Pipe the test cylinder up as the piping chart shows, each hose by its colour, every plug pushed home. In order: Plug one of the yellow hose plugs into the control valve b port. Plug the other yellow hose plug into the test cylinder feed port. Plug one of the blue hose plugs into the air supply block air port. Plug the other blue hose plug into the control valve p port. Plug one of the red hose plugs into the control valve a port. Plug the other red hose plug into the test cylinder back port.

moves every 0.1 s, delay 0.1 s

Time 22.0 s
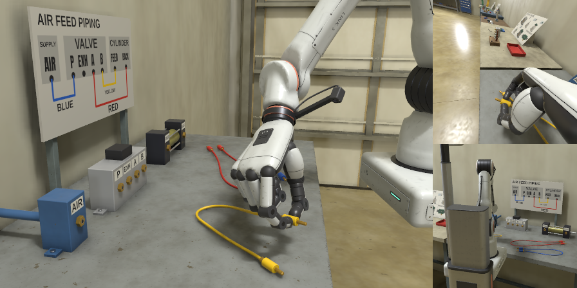C514 R531580411528593479430505429000t524550654i526580657m509564589r485561580l469559573e597442466

R487496528507523488500
R486496529507525489500
R486498528507526490500t503514494r500501499
R487498529507526490500
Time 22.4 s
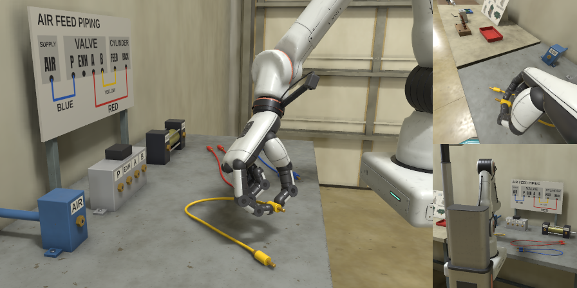C514 R525579423537589474412524459000t523550654i526580657m509564589r485561580l469559573e599441468

R486498530507526491500
R485499531508527492500
R485500532508528492500
R486500532507528494500
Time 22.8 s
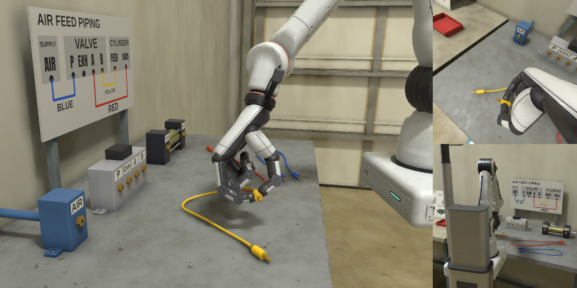C514 R519578436537586466408540500000t524550654i526580657m509564589r486561580l469559572e601441470

R486501532507528495500
R487501532507529496500
R488501532507530498500
R489502532506529500500
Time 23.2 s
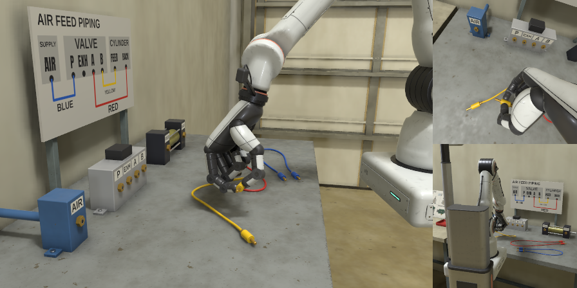C514 R512579448529587459419545538000t524550654i526580657m509564589r486561580l469559572e600441471

R489503532506529501500
R489504531506529501500
R489504529507530501500
R487505530508531501500
